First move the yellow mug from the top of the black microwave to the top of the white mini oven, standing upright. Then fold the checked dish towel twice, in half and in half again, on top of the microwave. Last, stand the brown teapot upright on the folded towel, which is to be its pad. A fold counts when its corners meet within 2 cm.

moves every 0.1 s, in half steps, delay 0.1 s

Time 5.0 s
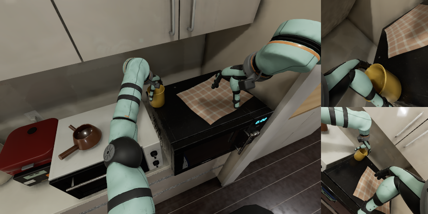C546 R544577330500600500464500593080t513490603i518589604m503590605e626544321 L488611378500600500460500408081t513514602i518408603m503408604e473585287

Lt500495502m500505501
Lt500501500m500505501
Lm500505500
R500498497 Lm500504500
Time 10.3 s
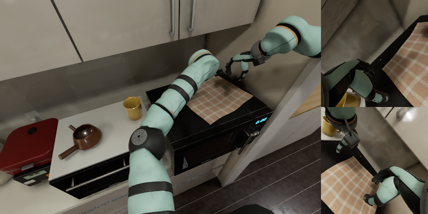C546 R568589370500600500451500587040t513515604i518567605m503569605e646560320 L524606371500600500548500412053t513495605i518430605m503429605e488580291

L552560497t500499500i500501500
L534566498t501486498i500508499m500505499
L515542496t500500499i500499500m501500500
L504512495t500501500i500497500m500499500
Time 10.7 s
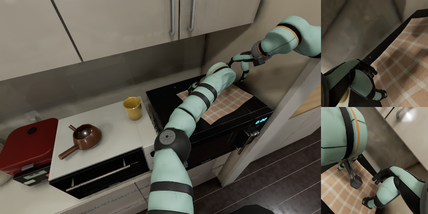C546 R568589370500600500451500587047t512509604i518570605m503569605e646560320 L535620371500600499555500416040t513487604i518436605m503433605e503584292

hold
hold
hold
hold
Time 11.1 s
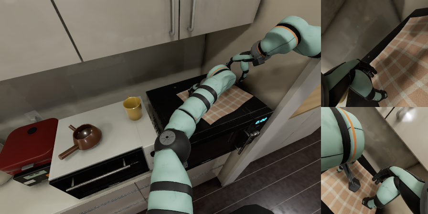C546 R568589370500600500451500587047t512509604i518570605m503569605e646560320 L536620371500600500555500416048t513491605i518431605m503431605e503585292

R498496496
R496494495 L495496496
L495496496
R496494495
hold
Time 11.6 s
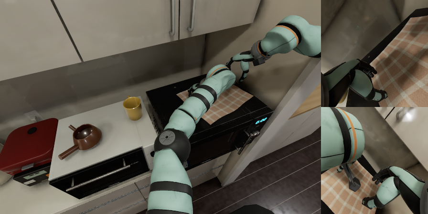C546 R568588370500600500451500587047t512509604i518570605m503569605e646560320 L535620371500600500555500416048t513491605i518431605m503431605e503585292

hold
L497514498
L494530498
L495530496
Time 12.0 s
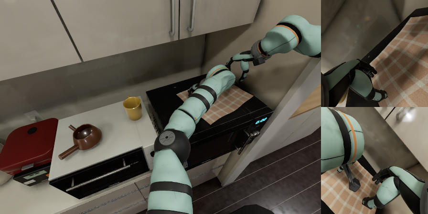C546 R568588370500600500451500587047t512509604i518570605m503569605e646560320 L535622372500600499555500416048t513491605i518431605m503431605e503586292

L498522496
L495510494
R497502500 L487504490t500499500
R485528524500498500500 L466504482
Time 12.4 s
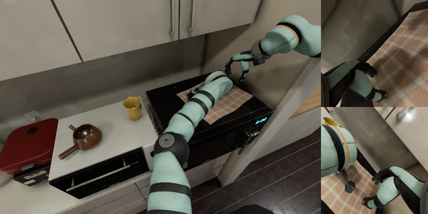C546 R568588369500600500451500587047t512509604i518570605m503569605e646560320 L535626371500600500555500416048t513491605i518431605m503431605e502589292

R469554547500494500500 L444504475500500500500e428514496
R462566557500494500500 L432504471e420510492
R461568558502494501500 L430504470t498499500e427514487
R463568555502494501500 L433504469e432516484
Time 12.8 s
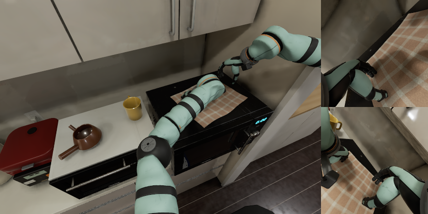C546 R563598378500600499448501586048t512509604i518570605m503569605e640565325 L525626367500600501555500416048t514491605i518431605m503431605e488591291

R470568550502494501500 L437504467m500499501
R478568536503496500500 L437504467
R486560522 L440504470t497499500
R491534508 L460504480
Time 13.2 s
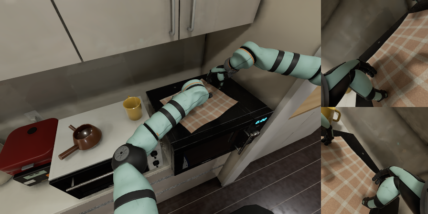C546 R557614389500600499445501584048t512509604i518570605m503569605e632574330 L512626361500600501555500416048t513491605i518431605m504431605e473593286

R494510501 L483504489
hold
hold
R500516497500502500500
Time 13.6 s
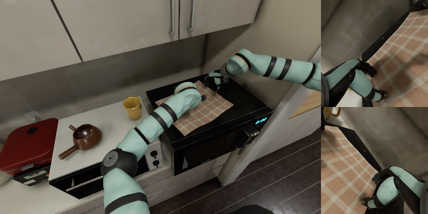C546 R556619391500600500445500584048t512509604i518570605m503569605e631576331 L507626359500600500555500416047t512491604i518431605m504431605e469594284

R498534496
R497534498 Lt500499500m500499501
R497526498 Lt501500500
R498514496 Lm500498501
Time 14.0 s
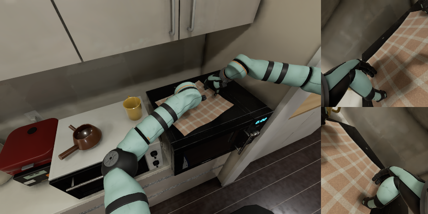C546 R556625391500600500446500584048t512509604i518570605m503569605e631579331 L507626359500600500555500416047t512491604i518431605m504431605e469594284

hold
hold
Rt501500501m500501501
Rt501504501i500497501m500498501 Lt501497500i500503500m500502500
Rt501506500i500495500m500495500 Lt501495500i500505500m500505500
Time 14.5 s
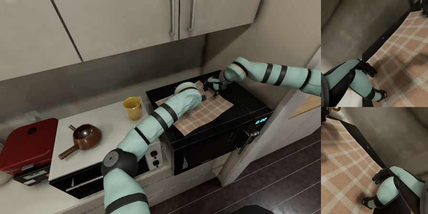C546 R556626390500600500446500584048t512509604i518570605m503569605e631580331 L507626359499600500555501416047t512490604i518431605m504430605e469594284

R498502499m500495500 Li500505500
Ri500495500m500495500 Lt500495500i500505500m500505500
Rt500504500i500495500m500495500 Lt500495500i500505500m500505500
Rt500504500i500495500m500495500 Li500505500m500505500
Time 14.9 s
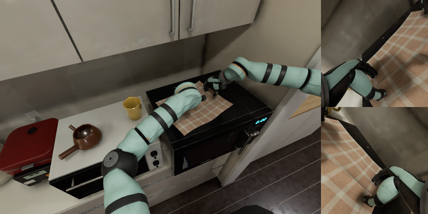C546 R556626390500600500446500584039t513514604i518565605m503565605e631580331 L507626358500600500555500416040t513488604i518435605m504435605e469594284

Ri500495500m500495500 Lt500496500i500505500m500505500
Rt500504500i500495500m500495500 Lt500495500i500505500m500505500
Rt500504500i500495500m500495500 Li500505500m500505500
Rt500504500i500495500m500495500 Lt500495500i500505500m500505500
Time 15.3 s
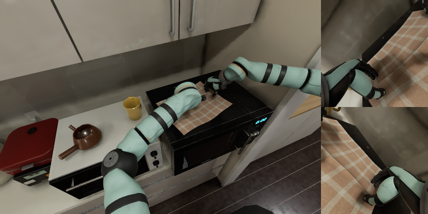C546 R555626390500600500446500584030t513517604i518560605m503559605e631580331 L507626358500600500555500416032t512485605i518441605m504441605e469594284

Rt500504500i500495500m500495500 Lt500495500i500505500m500505500
Rt500504500i500495500m500495500 Lt501495500i500505500m500505500
Rt500505500i500495500m500495500 Lt501494500i500505500m500505500
Rt500505500i500495500m500495500 Lt501494500i500505500m500505500
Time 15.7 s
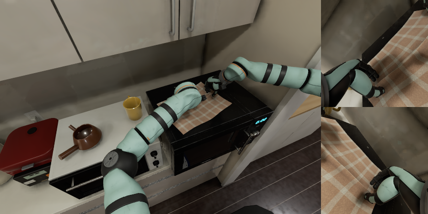C546 R556626390500600500446500584020t513520604i518554605m504553605e631580331 L507626358500600500555500416022t512482605i518447605m504447605e469594284

Rt500505500i500495500m500495500 Lt500494500i500505500m500505500
Rt500505500i500494500m500495500 Lt500494500i500505500m500505500
Rt500505500i500494500m500495500 Lt500494500i500505500m500505500
Rt500505500i500494500m500495500 Lt500493500i500506500m500505500
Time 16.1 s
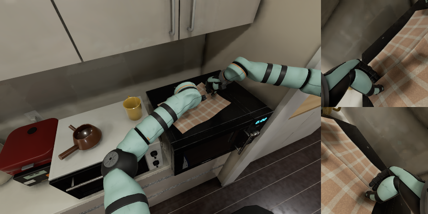C546 R556626390500600500446500584009t513525605i518548606m504547605e631580331 L507626358500600500555500416011t512477605i518452606m504453605e469594284

Rt500505500i500494499m500495500 Lt500493500i500506500m500505500
Rt500505500i500494499m500495500 Lt500493500i500506499m500505500
Rt500506500m500495500 Lt500492499i500505498m500505499
Rt500503499i500498499m500499499 Lt501493498i500503499m500502499
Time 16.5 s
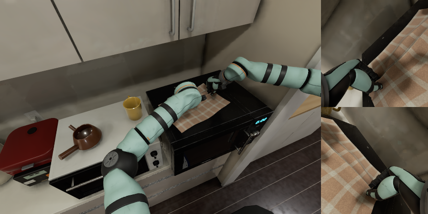C546 R556626390500600500446500584001t513529605i518543606m503542606e631580331 L507626358500600500555500416001t512471605i518458606m504458606e469594284

Rt500509497i499495498m500496498 Lt501488496i499507497m500504498
Rt501513496i499492497m500495498 Lt501486496i499507497
hold
hold
Rm501496498
